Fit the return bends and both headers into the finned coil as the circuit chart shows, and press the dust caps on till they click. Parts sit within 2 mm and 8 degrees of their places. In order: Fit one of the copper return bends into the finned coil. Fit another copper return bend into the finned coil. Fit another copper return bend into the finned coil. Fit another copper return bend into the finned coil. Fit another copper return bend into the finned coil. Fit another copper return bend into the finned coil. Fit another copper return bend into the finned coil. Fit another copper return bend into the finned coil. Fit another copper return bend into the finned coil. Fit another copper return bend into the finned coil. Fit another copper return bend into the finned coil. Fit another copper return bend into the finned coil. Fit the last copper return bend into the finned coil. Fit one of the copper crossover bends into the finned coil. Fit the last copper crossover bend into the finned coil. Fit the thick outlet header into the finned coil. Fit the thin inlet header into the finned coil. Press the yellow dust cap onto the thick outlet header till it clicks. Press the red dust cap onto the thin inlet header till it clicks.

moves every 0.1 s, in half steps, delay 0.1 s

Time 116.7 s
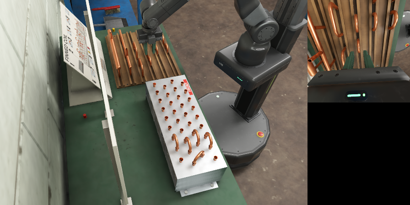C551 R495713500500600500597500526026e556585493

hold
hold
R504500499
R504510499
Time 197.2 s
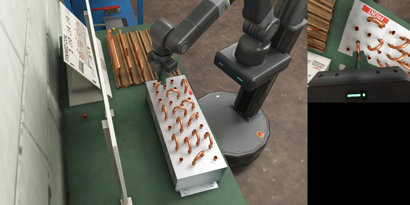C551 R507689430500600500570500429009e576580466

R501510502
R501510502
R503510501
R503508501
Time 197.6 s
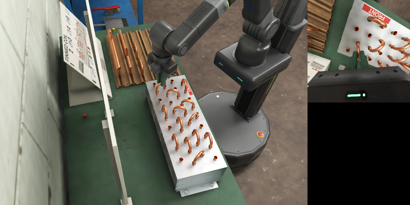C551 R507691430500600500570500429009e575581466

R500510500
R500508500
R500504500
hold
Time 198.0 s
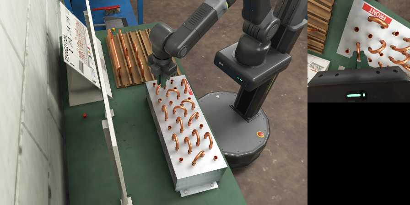C551 R507693430500600500570500429009e575581465

hold
R501498502
hold
hold
hold
R502498499500500500517
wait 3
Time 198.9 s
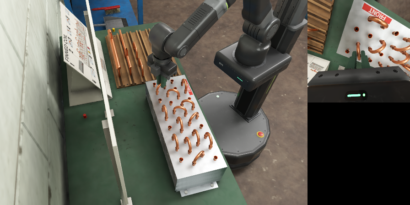C551 R507693430501600500570500429023e575581465

R501494504
R501480504501498502500
R499466509498494501500
R495460523497486499500
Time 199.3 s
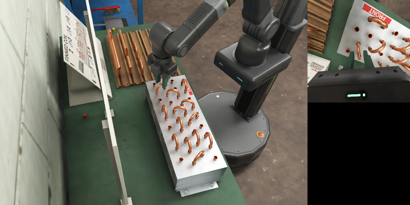C551 R507691430500600500571500429026e575581466

R487468541497476499500
R480488556500468500500
R475504566500466500500
R473512569500464500500
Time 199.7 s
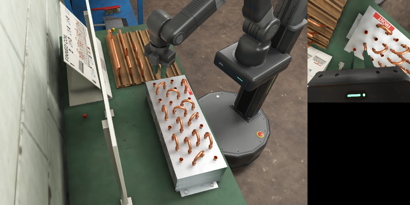C551 R504686438501600499581499442026e576578471

R473516569500464500500
R472520569501464502500
R472524569501464502500
R474526571501464502500
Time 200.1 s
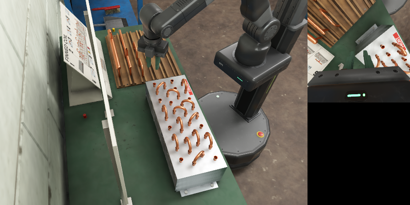C551 R498689453501600499594499466026e572579476

R474526571501464502500
R472524569501464502500
R472526569501464502500
R472530569502464499500
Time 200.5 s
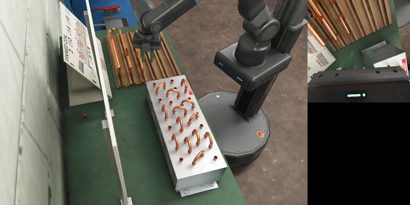C551 R491696470500600499600500496026e564582482

R473536567503466501500
R476544564501468502500
R483548553501472502500
R490544531501484502500
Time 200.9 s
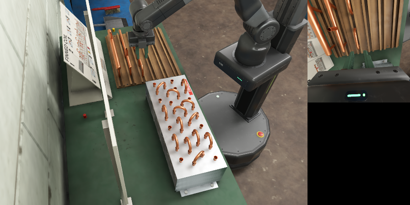C551 R486703482500600500598500518026e557585485

R498534511501494502500
R501516502
R502502499500500500500
hold
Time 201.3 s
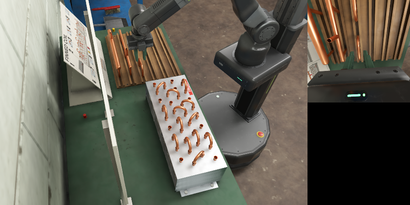C551 R484711487500600500597500526026e552589486

hold
R502510499
R504520499
R504524501
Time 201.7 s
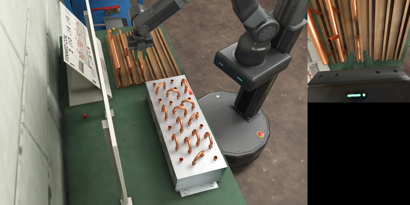C551 R484711487500600500597500526026e552589486

R503520501500500500474
R502514499
R502508499
hold
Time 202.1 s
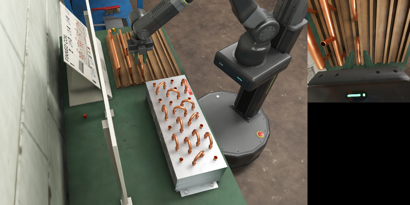C551 R484716487500600500597500526026e550591485

hold
hold
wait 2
R502482499
R503462497
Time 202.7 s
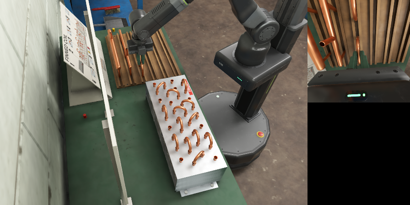C551 R484715486500600500597500525008e550591486

R513438483500504500500
R526426465500508500500
R539422448499512498500
R546428437499516496500
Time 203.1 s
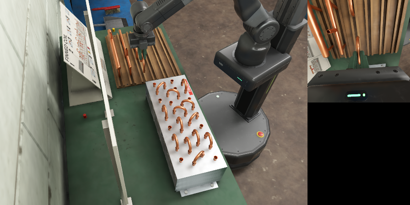C551 R489701480500600500598500520008e560584484

R547432430499516496500
R551436427497516497500
R552438426497516497500
R552440426499518496500
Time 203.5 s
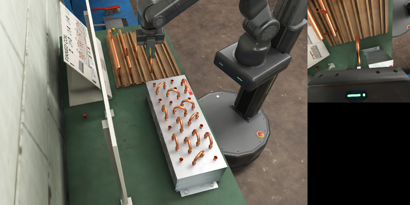C551 R499687464502600498600498508008e573577481

R550442425499518496500
R551444423497518499500
R550452419497518499500
R546464414498520501500
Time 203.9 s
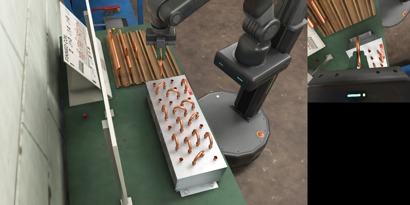C551 R508677450503600497600497496008e581574480

R539482408501522502500
R534500405501522504500
R531524415503520503500
R528540431505516502500
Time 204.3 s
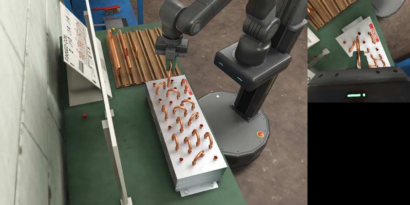C551 R516674430501600498598499480008e587573474

R517542458503510501500
R509538484
R504522499
hold
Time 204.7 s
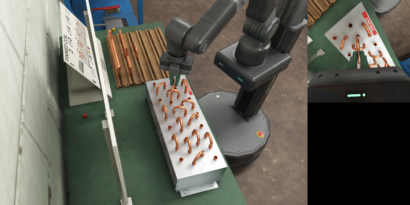C551 R519683422500600500597500474008e585576467

hold
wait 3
R501498504
hold
R501498504
